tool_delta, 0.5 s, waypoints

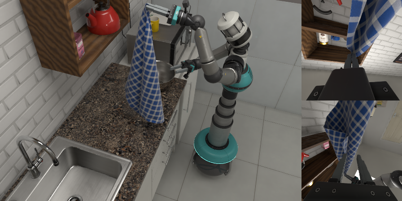R 140 999 1277, -70 -29 -65, 68 0 -73, 32. L -7 567 1183, -95 -23 22, -29 33 -90, 2. Camera 2241, 0 70 72, 100 0 0

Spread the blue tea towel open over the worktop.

R500501504493494502500 L513500498505505524498
